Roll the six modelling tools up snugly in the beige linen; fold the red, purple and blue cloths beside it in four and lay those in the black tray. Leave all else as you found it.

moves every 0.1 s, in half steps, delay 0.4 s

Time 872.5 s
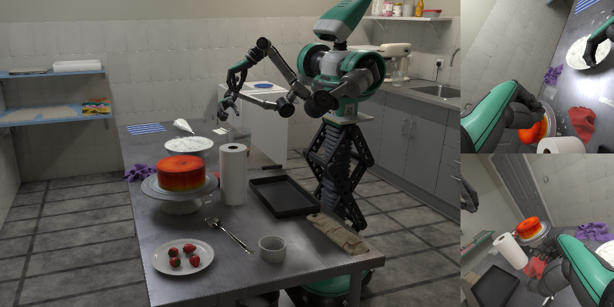C520 R501620728542540419413495452045t515517625i521576625m504577626r487578622l472579609e577631803 L508578677490598483594504467000t513457624i522450626m504449626r488449621l473447609e588590649

R512500502482508490500 L528468506e506468477
R512500502482508490500e532510501 L528468506e507464473
R512500502484508490500e529508514 L528470506t503496499i500499500e509468475
R511502504486508491500e526506517 L523474506e507472481
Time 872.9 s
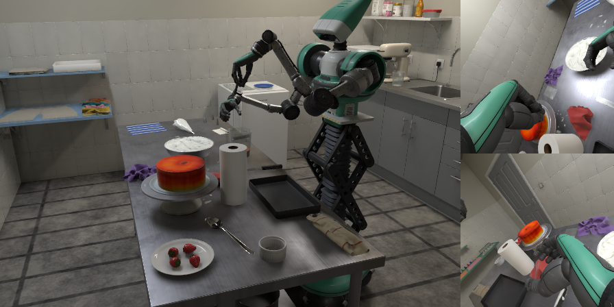C520 R504619728540529413410496457045t515517625i521576625m504577626r487578622l472579609e584634802 L513573678490598483594504467000t512459625i521452625m504449625r488449621l473447609e588587647

R509500503488508492500e523504512 L520478505e505476485
R508500501489504494500e518504504 L515484505e507482487
R506500500492502497500 L510490501e506486489
Le501490496
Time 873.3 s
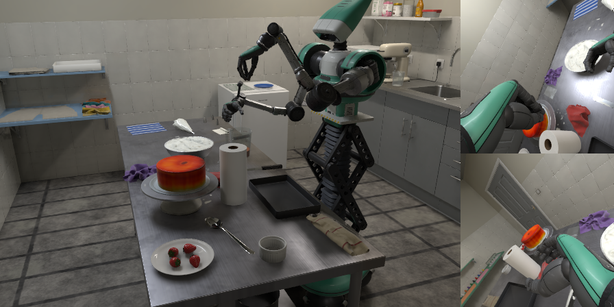C520 R506619728536516408407498464045t515517625i521576625m504577626r487578622l472579609e590636803 L519566679490598482595503468000t512459625i521452625m504449626r488449621l473447609e589580642

R500500500 L500498500
hold
hold
hold
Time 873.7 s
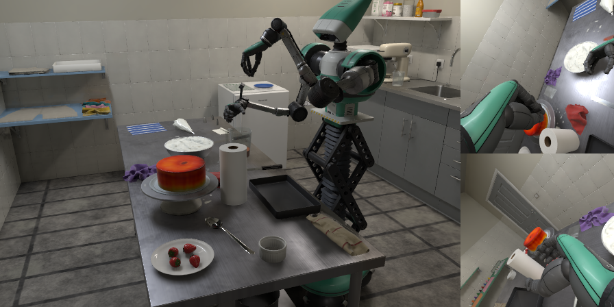C520 R507619729533508406406499467045t515517625i521576625m504577626r487578622l472579609e593637804 L521563680490598482595503467000t512459625i521452625m504450626r488449621l473447609e590577640

hold
hold
R502498501
hold
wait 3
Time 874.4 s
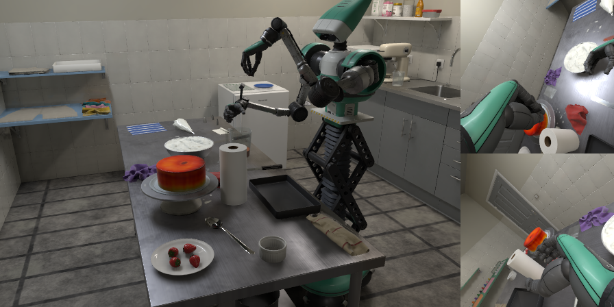C520 R507619729533508406406499467045t515517625i521576625m504577626r487578622l472579609e593637804 L521563680490598483594503467000t512459625i521452625m504450626r488449621l473447609e590577640

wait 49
Lt503495499
hold
hold
hold
Lt503496499
hold
hold
hold
hold
hold
hold
Lt503495499
hold
hold
Lt503496499
Li500499500
hold
hold
hold
hold
hold
hold
hold
hold
hold
hold
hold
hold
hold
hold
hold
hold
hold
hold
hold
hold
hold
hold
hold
R500508500e500508506 L500508500e500510500
R500526500e497522514 L500526500e495530502
R500544500501500498500e497538516 L501544498e494550504
R498552499e497544514 L498552499e493558502
R498552499e498544512 L498550499e493556502
R500544500e498542512 L500544500e490550503
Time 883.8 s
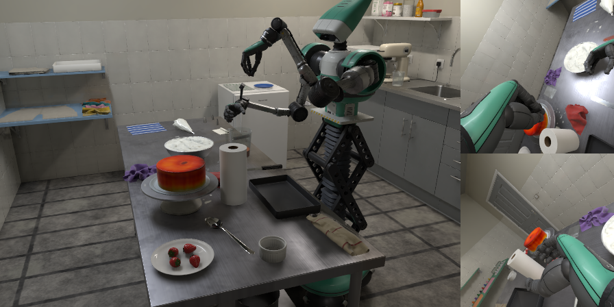C520 R507620729533509406406499467045t515517625i521576625m504577626r487578622l472579609e593638805 L521565680490598483594503467000t513459625i521452625m504450626r488449621l473447609e590580640

R502530501e495540513 L502530501e488540504
Re493528513 L504510501e488522504
hold
hold
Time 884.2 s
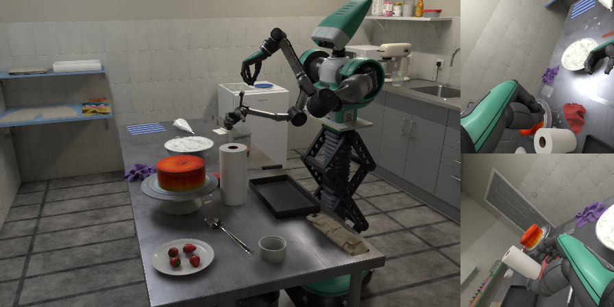C520 R507631729533509406406500467045t515517625i521576625m504577626r487578622l472579609e593647808 L521576680490598483594503467000t513459625i521452625m504450626r488449621l473447609e589592641

hold
hold
hold
hold
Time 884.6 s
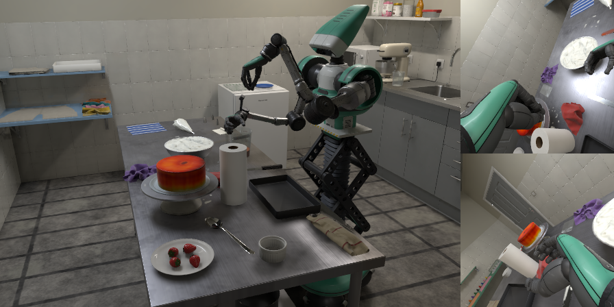C520 R507634729533508406406500467045t515517625i521576625m504577626r487578622l472579609e592651809 L521578680490598483594503467000t513459625i521452625m504450626r488449621l473447609e587594641

hold
hold
hold
hold
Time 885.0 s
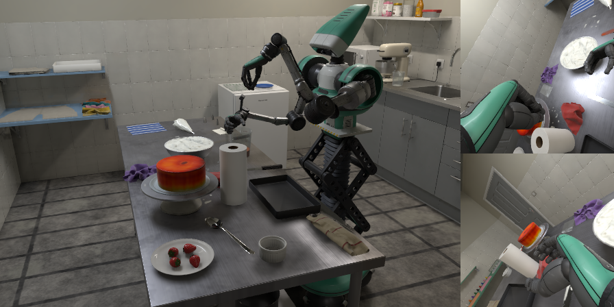C520 R507634729533508406406500467045t515517625i521576625m504577626r487578622l472579609e592651809 L521578680490598483594503467000t513459625i521452625m504450626r488449621l473447609e587594641

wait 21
R501496498504500501500t500497500i500503500m500503500r500503500l500503500 L503502497504498499500t503497499i500496501m500500499l500499500
R500494494507500505500t500495500i500505500m500505500r500505500l500505500 L506504494509496499500t502505500i501491502m500492500r499492501l498492501e512500485
R500490487511500506500l500504500 L514508486514494496500t502517501i501479502m500485501r500486501l498484501e522498474
R500486483516500508500l500503500 L518510479519492494500t503519500i501476501m500475501r500475501l499479500e531500466
R501482479522500510500l500501500 L522512474526490492500t501519499i500480498m501482499r500481500l501486500e539504463
R500480477524500511500 L523514472530488492500i499488498m501489499l501490499e543508462
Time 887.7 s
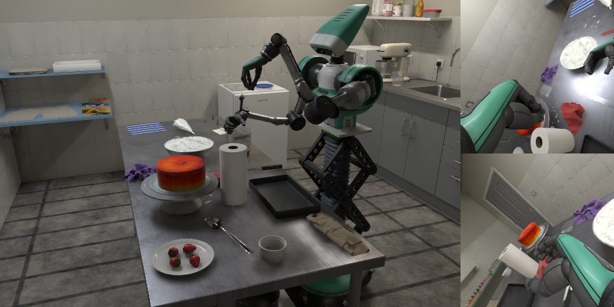C520 R507634729533510406406500467047t515516625i521578625m504578626r487579622l472581609e591651810 L522579680491598485595504468000t513459625i521451625m504449625r488449621l473446609e588595640

R499480472526498511500 L523516470531486490500l501494499e547512463
R499478472526498511500 L525518471531486490500i500498500e544520471
R501480473526500511500 L525518471532488492500
R502482471525500513500 L525520471532488492500
